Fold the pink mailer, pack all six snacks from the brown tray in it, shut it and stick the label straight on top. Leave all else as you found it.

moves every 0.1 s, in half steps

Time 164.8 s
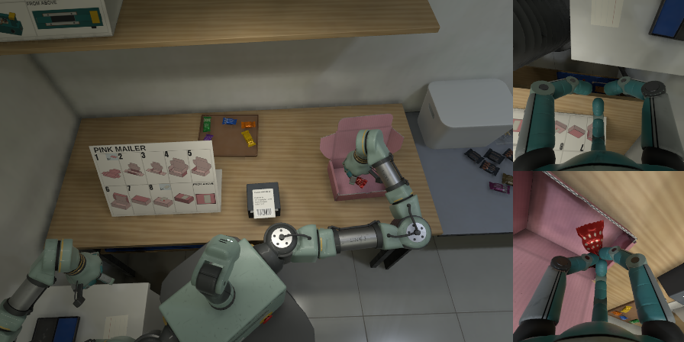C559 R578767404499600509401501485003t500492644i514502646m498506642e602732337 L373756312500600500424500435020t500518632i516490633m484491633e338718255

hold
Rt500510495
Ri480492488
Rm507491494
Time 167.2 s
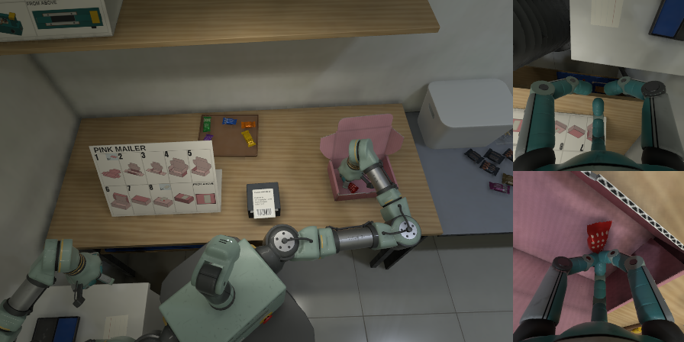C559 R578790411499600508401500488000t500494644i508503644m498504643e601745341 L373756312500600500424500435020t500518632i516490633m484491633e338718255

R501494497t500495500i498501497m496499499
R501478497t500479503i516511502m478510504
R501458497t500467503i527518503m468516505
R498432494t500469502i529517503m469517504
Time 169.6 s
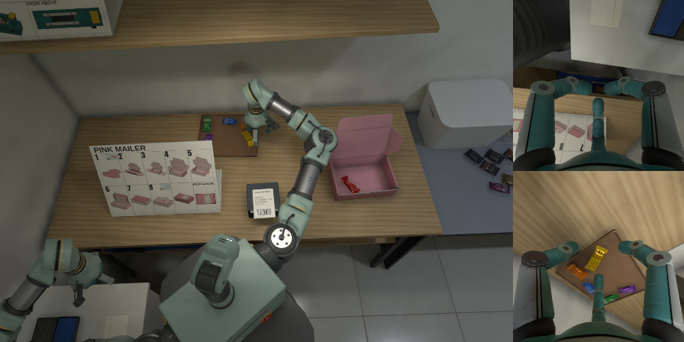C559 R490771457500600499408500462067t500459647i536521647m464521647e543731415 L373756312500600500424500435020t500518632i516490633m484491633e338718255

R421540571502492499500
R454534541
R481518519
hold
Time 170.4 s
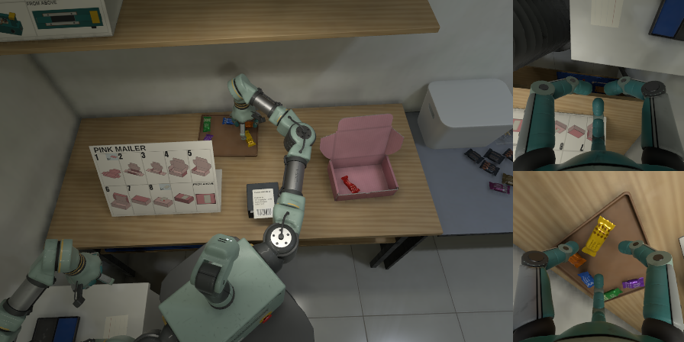C559 R479777466500600500409500459067t500459647i536521647m464521647e529732419 L373756312500600500424500435020t500518632i516490633m484491633e338718254

R494568500501500502500
R494584500
R496570499
R499542498
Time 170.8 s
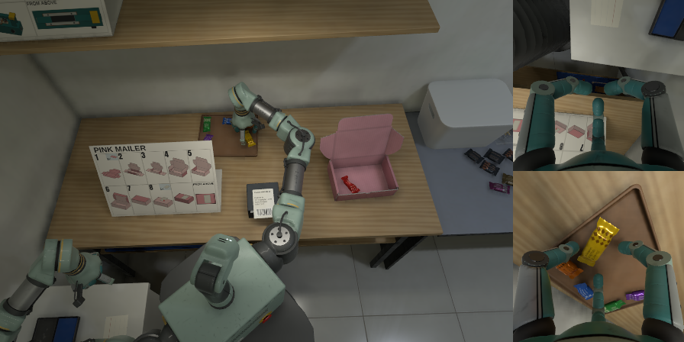C559 R478788467500600500409500459066t500459647i535521647m464520647e530739419 L373756312500600500424500435020t500518632i516490633m484491633e338718255

hold
hold
hold
hold
R499498498t500505500i496498500m504498500
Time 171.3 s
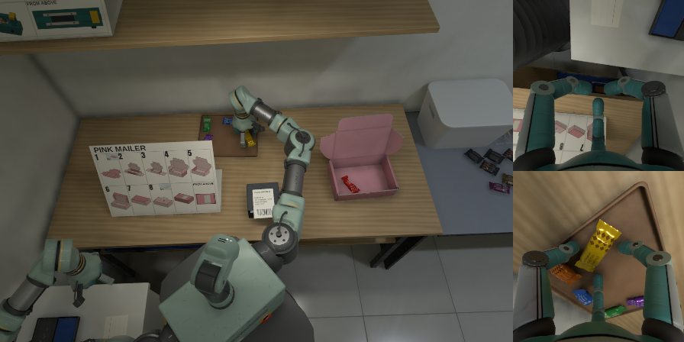C559 R478791467500600500409500459066t500459647i535521647m464520647e530741419 L373756312500600500424500435020t500518632i516490633m484491633e338718255

R498498501t500513500i489494500m511494500
R498498501499500498500t500513500i489494500m511494500
Rt500513500i489493500m511494500
R499496498t500513500i489493500m511494500
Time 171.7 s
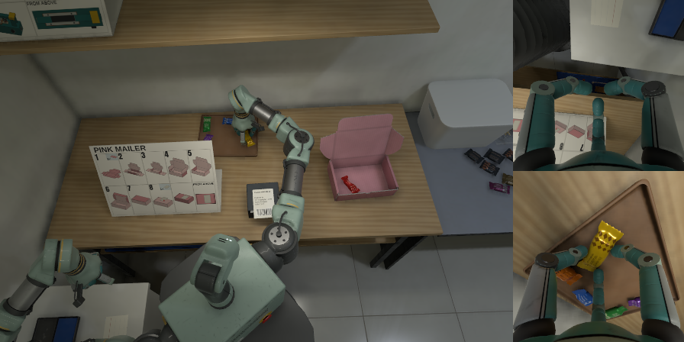C559 R478791467500600500409500459039t500474647i524514647m476514647e529741419 L373756312500600500424500435020t500518632i516490633m484491633e338718255

Rt500514499i488493499m512493499
Rt500513499i487492499m512493499
Rt500507497i492495497m507495497
Rt500513494i485490492m515491492
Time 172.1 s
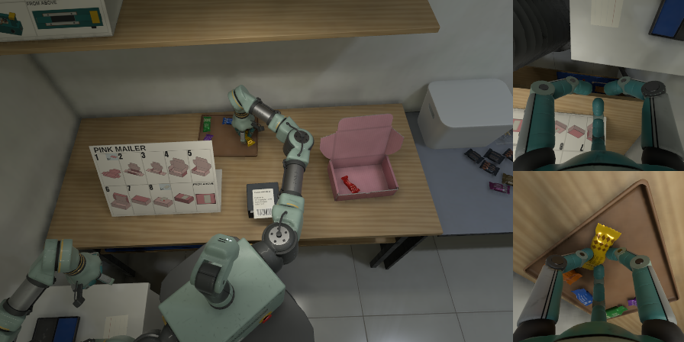C559 R478791467501600500409500459022t500482648i516511648m484510647e529740419 L373756312500600500424500435020t500518632i516490633m484491633e338718255

Rt500519491i479486487m520487488
Rt500519491i479486487m519488488
Ri484489490m515490491
hold
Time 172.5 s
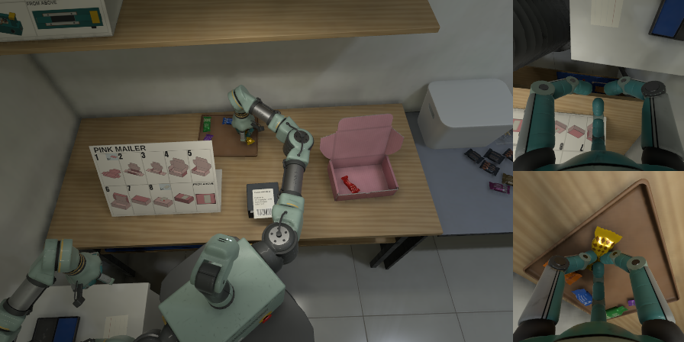C559 R478791467501600500409500459006t500488645i508506644m491505643e529741419 L373756312500600500424500435020t500518632i516490633m484491633e338718255

R501496496
R502496493501500502500t500513493
hold
R502494493
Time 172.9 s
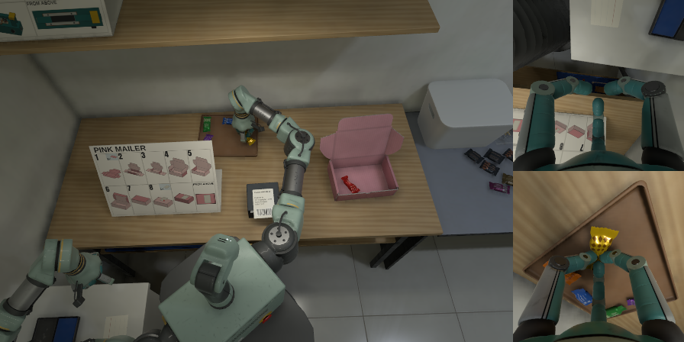C559 R478791467500600500409500459005t500489645i510505645m493505643e530741419 L373756312500600500424500435020t500518632i516490633m484491633e338718255

hold
hold
hold
R501496497
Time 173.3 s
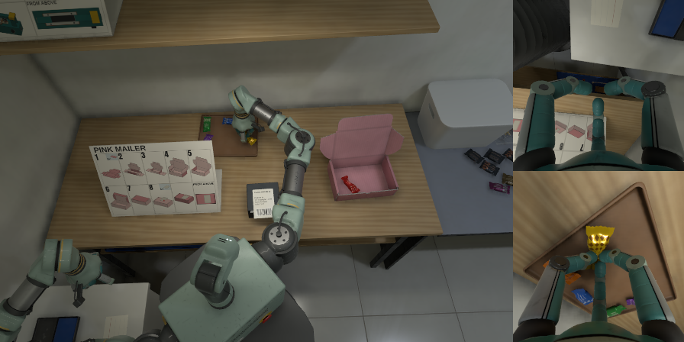C559 R478791466500600500409500459005t500489645i510504645m494507643e530741419 L373756312500600500424500435020t500518632i516490633m484491633e338718255

hold
R503478497
R506448498
R522416485
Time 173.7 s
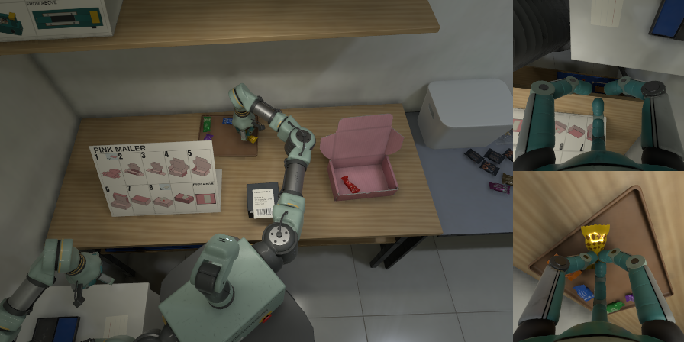C559 R478786466500600500409500459005t500489645i510503644m494508643e530739419 L373756312500600500424500435020t500518632i516490633m484491633e338718255

R544394461500502500500
R572404434500504500500
R595434410502508499500t500513493
R612462394502510499500
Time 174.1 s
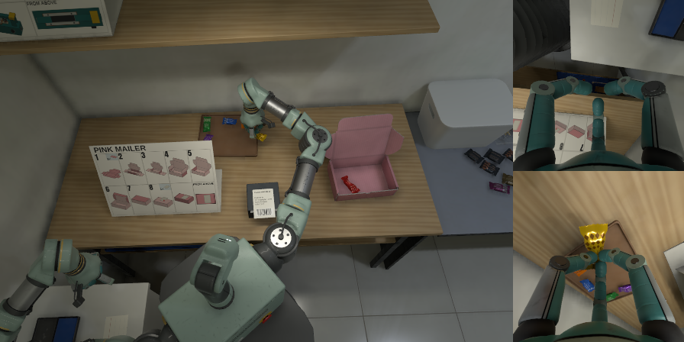C559 R490772456500600501408500461005t500489645i511503644m495508643e542732416 L373756312500600500424500435020t500518632i516490633m484491633e338718255

R618478388502510499500
R621482385500510500500
R621482385500510500500
R623482384501510502500
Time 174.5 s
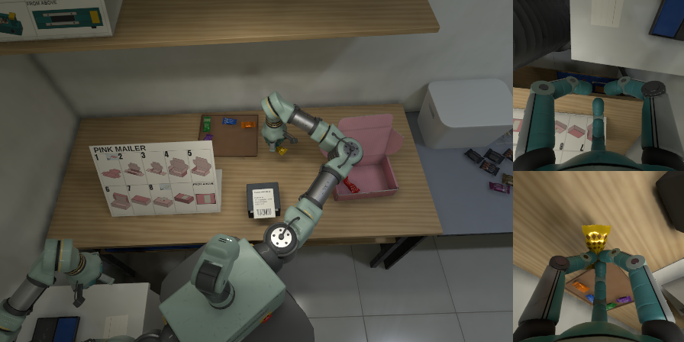C559 R510769437499600503406500466003t500490645i509504644m495506643e565732403 L373756312500600500424500435020t500518632i516490633m484491633e338718255

R625480384503510501500
R625480384502510499500
R623480384500510500500
R625484390500510500500i486492491
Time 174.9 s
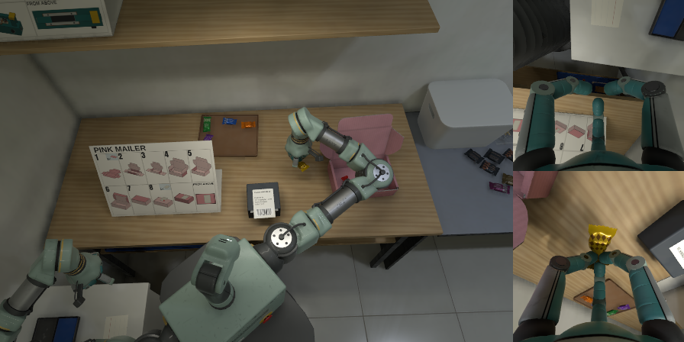C559 R531766419499600504404500472003t500490645i508505644m494506643e585732383 L373756312500600500424500435020t500518632i516490633m484491633e338718255

R629486401500510500500m511491492e583508355
R636490420502510499500e570506348
R646494444502510499500
R654498469502510499500
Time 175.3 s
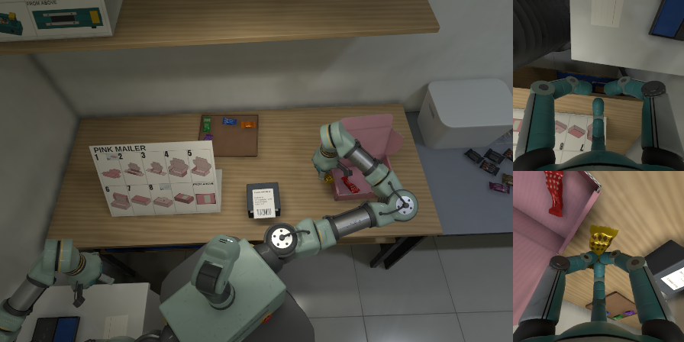C559 R554765406499600506403500477003t500490645i508506644m494505643e598733358 L373756312500600500424500435020t500518632i516490633m484491633e338718255

R660500488502510499500
R661502500502510499500
R665504505504510499500e509486428
R668504507504510499500e505486448
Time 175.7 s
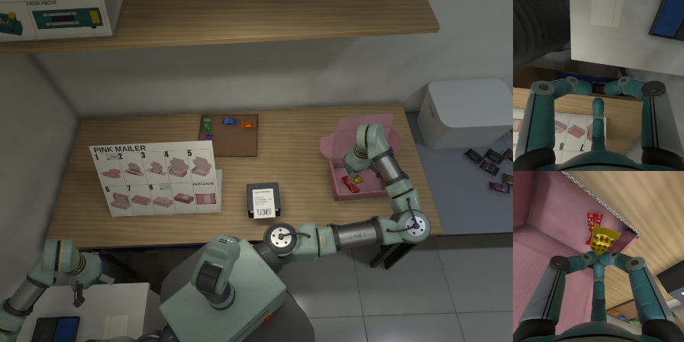C559 R581766407498600507401500483003t500490645i507506644m492505644e602730340 L373756312500600500424500435020t500518632i516490633m484491633e338718255

R669500506504510499500e502484466
R637498503m513492491e500484481
R584498499
hold
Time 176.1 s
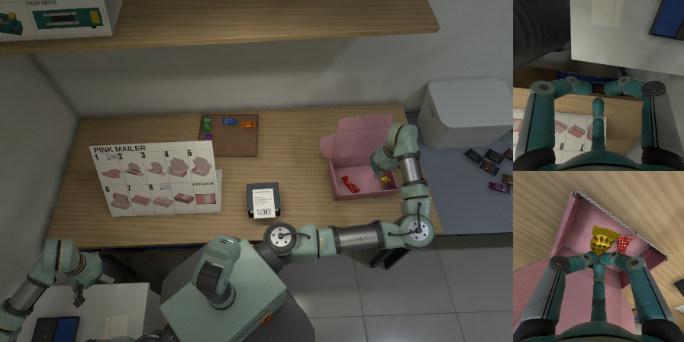C559 R602767407498600508401499487003t500490645i507506644m493505644e602727336 L373756312500600500424500435020t500518632i516490633m484491633e338718255

R508496500
hold
hold
hold
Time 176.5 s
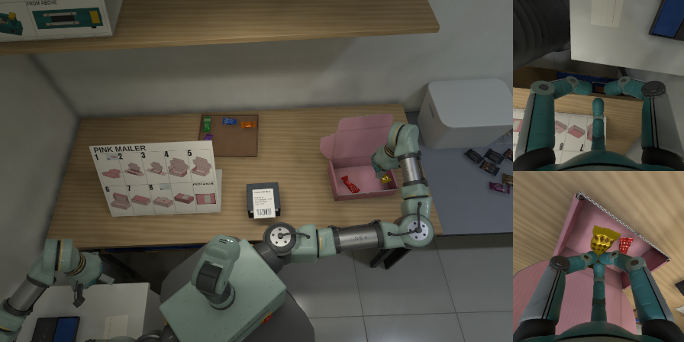C559 R603766408499600508401500487003t500490645i507506644m493505644e602727335 L373756312500600500424500435020t500518632i516490633m484491633e338718255

hold
hold
hold
hold
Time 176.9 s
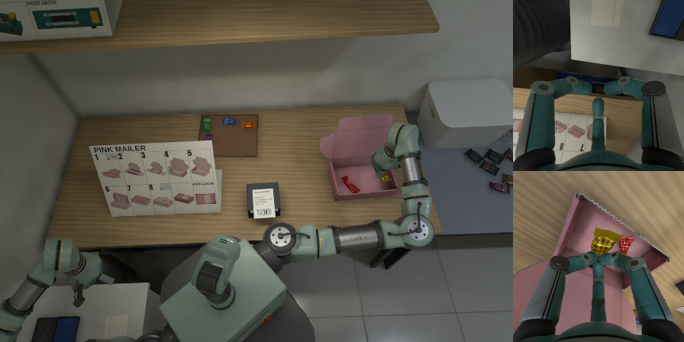C559 R603766408499600508401500487003t500490645i506506644m492505644e602727336 L373756312500600500424500435020t500518632i516490633m484491633e338718255

hold
R498542507502502499500
R499586517
R499614525
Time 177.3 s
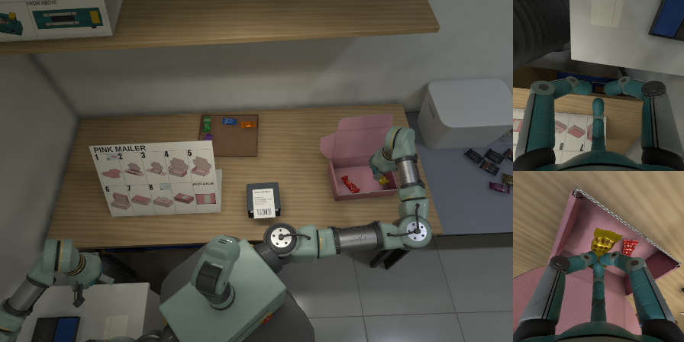C559 R603775410500600508401501488003t500490645i506506644m492505644e602731336 L373756312500600500424500435020t500518632i516490633m484491633e338718255

R500610527e498570520
R498588521e497558516
R497564518502498499500e496546514
R497538509
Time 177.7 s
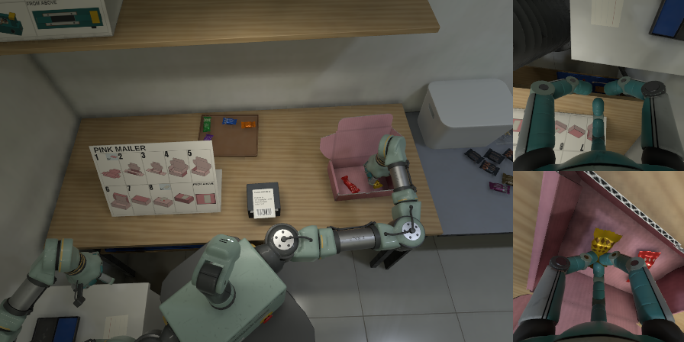C559 R602790414499600509401501487003t500490645i506506644m492505644e602741339 L373756312500600500424500435020t500518632i516490633m484491633e338718255

hold
hold
R501498497
hold
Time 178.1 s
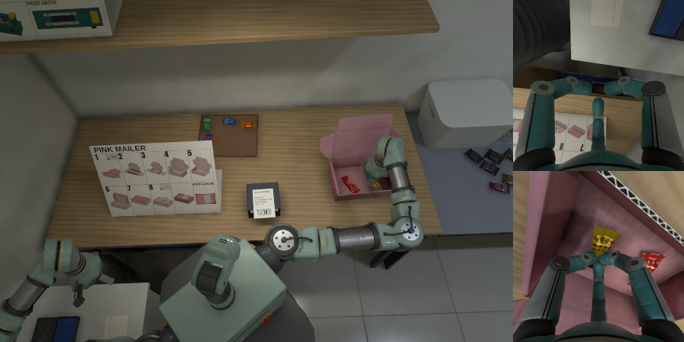C559 R602791414500600509401501487003t500490645i507506644m492505644e601743339 L373756312500600500424500435020t500518632i516490633m484491633e338718255

hold
hold
hold
hold
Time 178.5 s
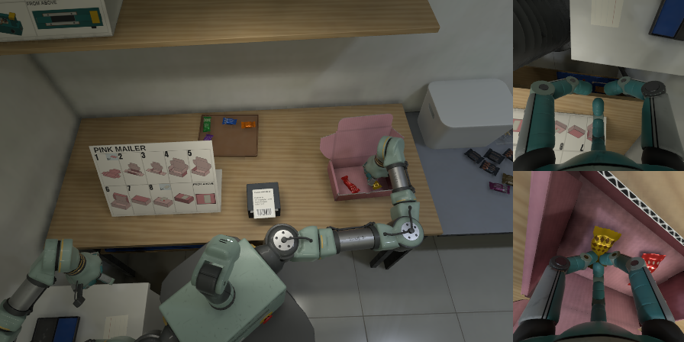C559 R602791414500600509401501487003t500490645i506506644m492505644e601743339 L373756312500600500424500435020t500518632i516490633m484491633e338718255

hold
hold
hold
hold
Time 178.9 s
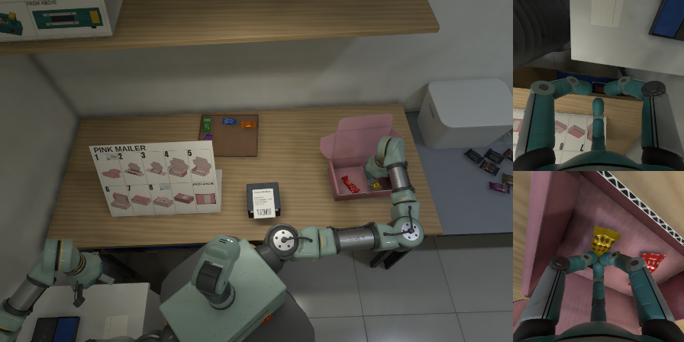C559 R602791414500600509401501487003t500490645i506506644m492505644e601743339 L373756312500600500424500435020t500518632i516490633m484491633e338718255

R497494497t500512494i489491492m512493492
R495490497499500503500t500501498i499497497m502499497
R495474497t500481501i517507502m484509502
R497456499t500470502i528514503m473515503
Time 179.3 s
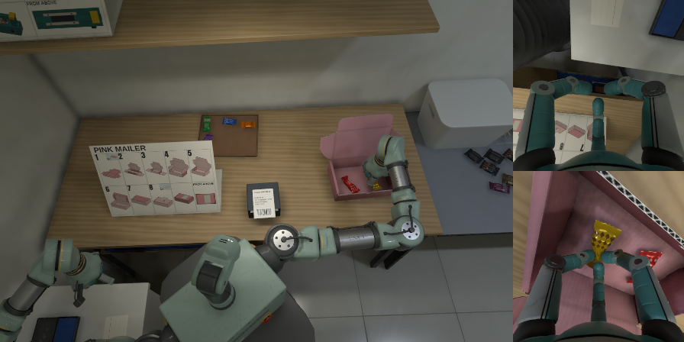C559 R602789414499600508401500487021t500479646i514509645m486509644e601742339 L373756312500600500424500435020t500518632i516490633m484491633e338718255

R498430494t500471501i528515503m472516503
R496412487t500484500i518510501m482510501
R489394472t500495500i507504500m493504500e502444485
R474390458500498500500i501500500e501444477
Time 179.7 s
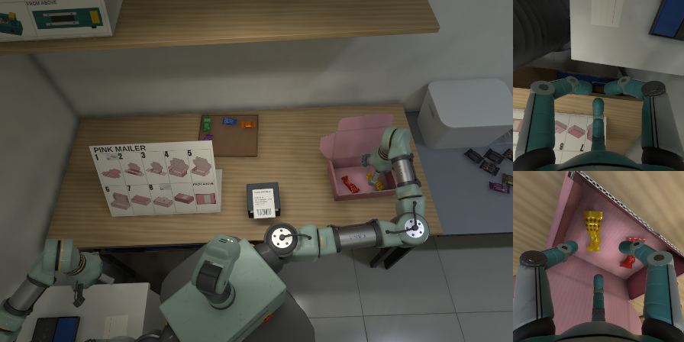C559 R601775412499600508401500487069t500458647i537521647m463521647e602734339 L373756312500600500424500435020t500518632i516490633m484491633e338718255

R429414461500484500500t500501500m501500500e500460481
R380448472499470498500e499478503
R345476485497460499500e498498528
R329490490497456499500e495508552
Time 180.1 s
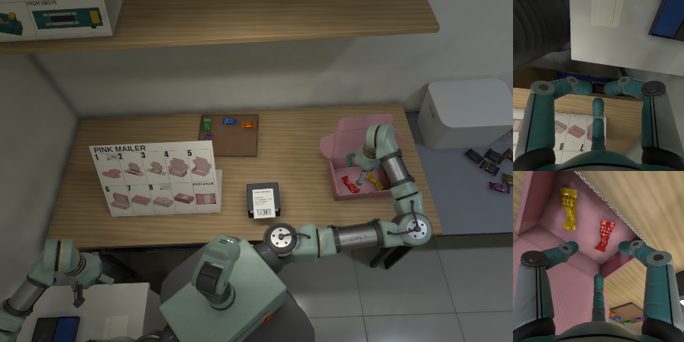C559 R582766407499600508404501471068t500458647i536521647m464521647e602729338 L373756312500600500424500435020t500518632i516490633m484491633e338718255

R324492492497456499500e489510579
R323492496497454499500e481510602
R326492514497454499500
R334494539497454499500
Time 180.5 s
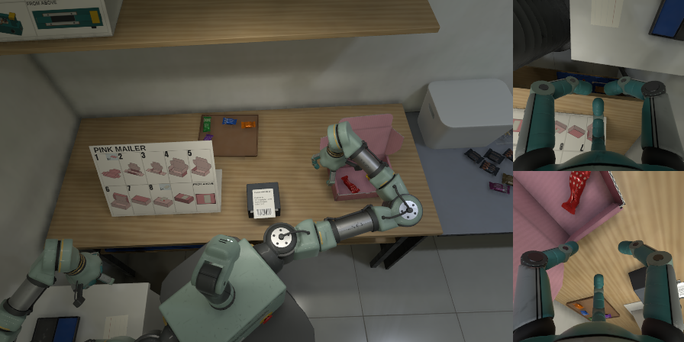C559 R553765408499600506415502447067t500458647i536521647m464521647e599730353 L373756312500600500424500435020t500518632i516490633m484491633e338718255

R347500573497454499500
R359506598496456499500
R373510617498456501500
R381510623498456501500
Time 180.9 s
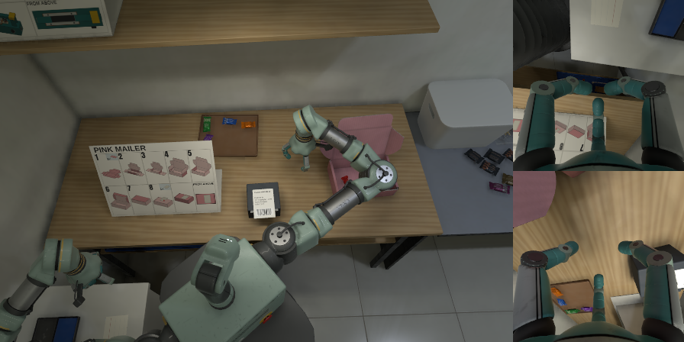C559 R529766425498600503432501427067t500458647i536521647m464521647e587729381 L373756312500600500424500435020t500518632i516490633m484491633e338718255

R386508625500454500500
R386506625499454498500
R384508626499454498500e362516616 Le499500498
R382508627499456498500e358498601 Le501500502
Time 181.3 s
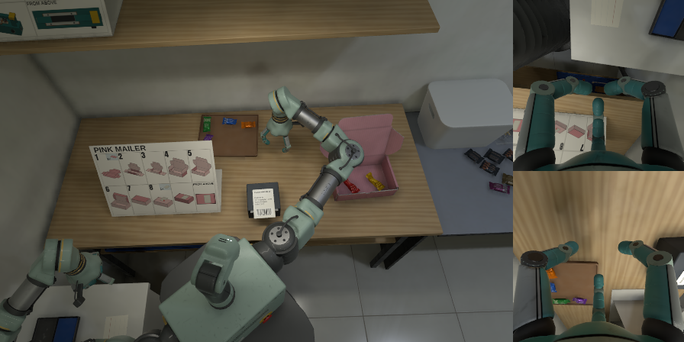C559 R510769446498600501453500412067t500458647i536521647m464521647e566734403 L373756312500600500424500435020t500518632i516490633m484491633e338718255

R381508629499456498500e349476587
R383506629501456497500e342466577
R393506621503458497500e341470562 Le499504504
R404506609503462497500
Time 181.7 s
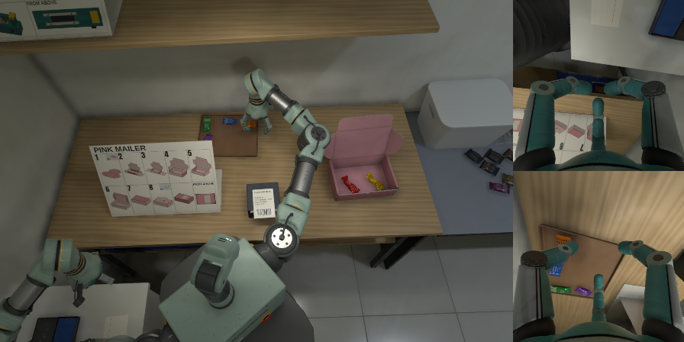C559 R490770467499600499477499403067t500458647i536521647m464521647e541729416 L373756312500600500424500435020t500518632i516490633m484491633e338718255

R419514596502466499500
R430528585502472499500
R447536567502478499500
R468528539
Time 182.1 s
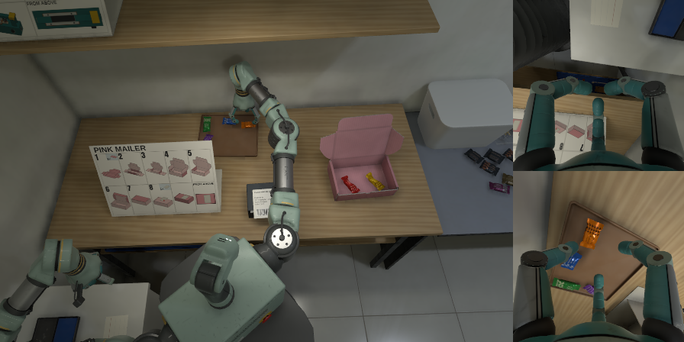C559 R478776481500600498492498400067t500458647i536521647m464521647e516728421 L373756312500600500424500435020t500518632i516490633m484491633e338718255

hold
R501500504
hold
hold
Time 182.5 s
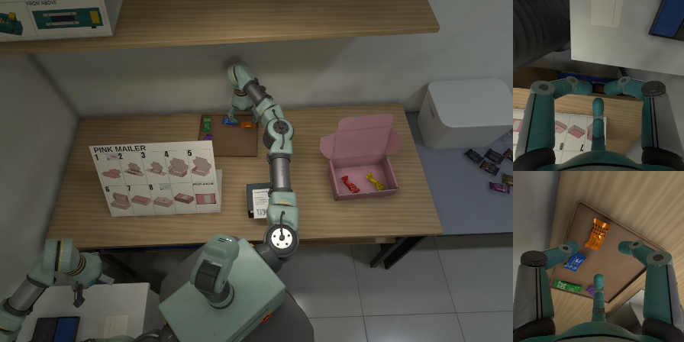C559 R478777482500600499494499400067t500458647i536521647m464521647e511728421 L373756312500600500424500435020t500518632i516490633m484491633e338718255

R508534498503496501500t500503500i498499500m502498500
R511566496504492501500t500504499i495497499m505497499
R513582496t500502500i498499500m502499500
R510570497
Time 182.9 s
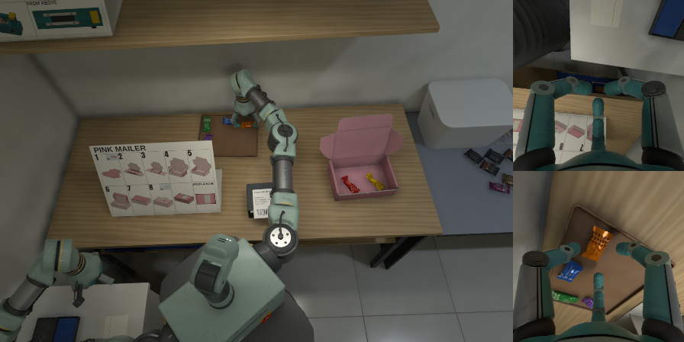C559 R479787482500600501497501400061t500461646i533519646m467519646e515733421 L373756312500600500424500435020t500518632i516490633m484491633e338718255

R505542496500498500500
Rm499500500
R501502497
hold
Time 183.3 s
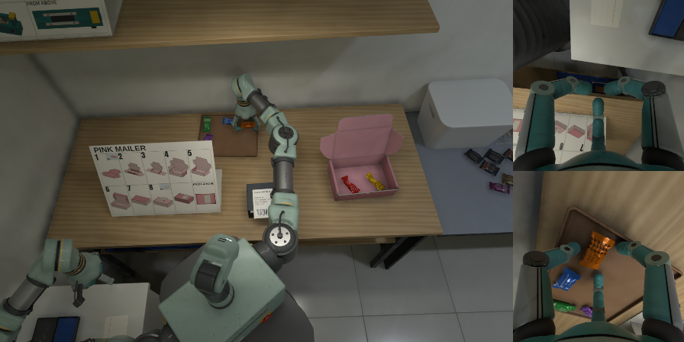C559 R480791482500600500498500400062t500461647i533519647m466519646e516737421 L373756312500600500424500435020t500518632i516490633m484491633e338718255

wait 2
R499498498t500508500i493496500m507496500
R499498498t500512500i489494500m510494500
Rt500512500i489494500m510494500
Rt500512500i489494500m510494500
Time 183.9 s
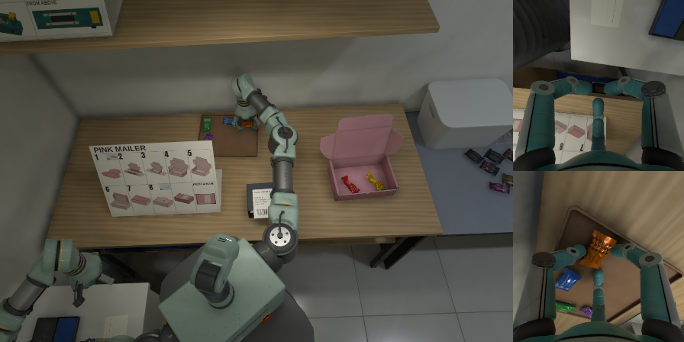C559 R479791483500600500498500400042t500472647i525514647m474515647e515737421 L373756312500600500424500435020t500518632i516490633m484491633e338718255

Rt500512500i489494500m510494500
Rt500513500i489493500m511494500
Rt500507499i494496499m511494500
Rt500501499i496497498m506497499
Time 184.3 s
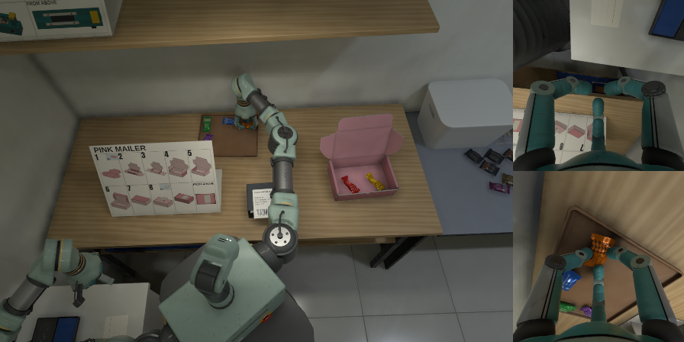C559 R480791482500600500498500400024t500481648i518511649m483510648e515737421 L373756312500600500424500435020t500518632i516490633m484491633e338718255

Rt500502498i495496497m505497498
Rt500511496i488492494m509494494
Rt500517493i481488490m516490490
Rt500520491i477486487m520488487
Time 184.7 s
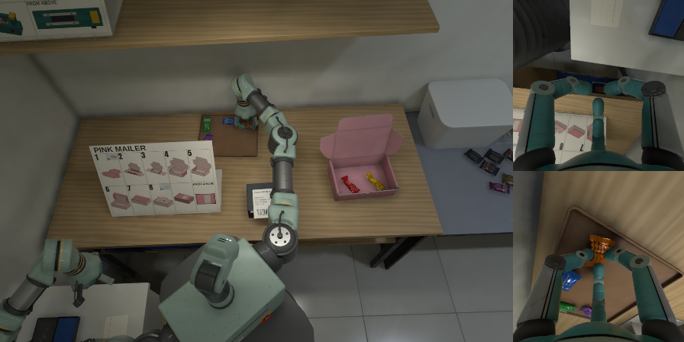C559 R479791482500600500498500400015t500485646i514509646m488507646e515737421 L373756312500600500424500435020t500518632i516490633m484491633e338718255

hold
Ri484490490m515492491
hold
R503498495
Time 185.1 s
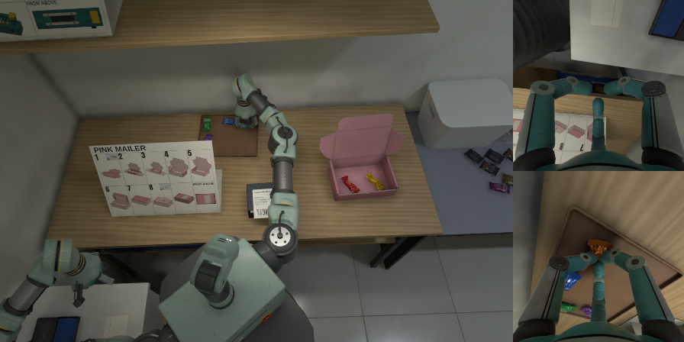C559 R479791482500600500498500400005t500490644i510505645m492505644e515737421 L373756312500600500424500435020t500518632i516490633m484491633e338718255

hold
hold
R501498497
hold
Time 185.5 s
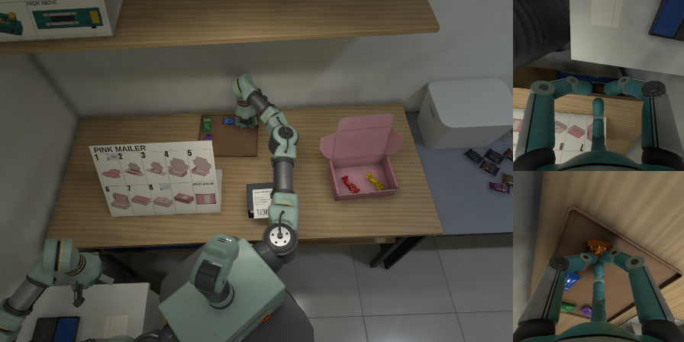C559 R480791482500600500498500400004t500490644i509504645m492505644e516737421 L373756312500600500424500435020t500518632i516490633m484491633e338718255

hold
hold
hold
hold
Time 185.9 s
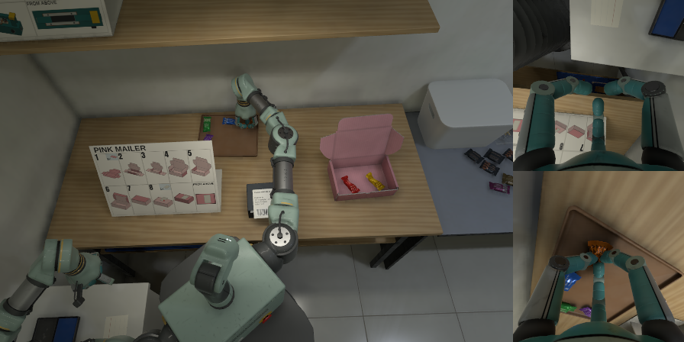C559 R480791482500600500498500400004t500490644i509505645m492505644e516737421 L373756312500600500424500435020t500518632i516490633m484491633e338718255

hold
R501496497i485492490
R501494497
hold
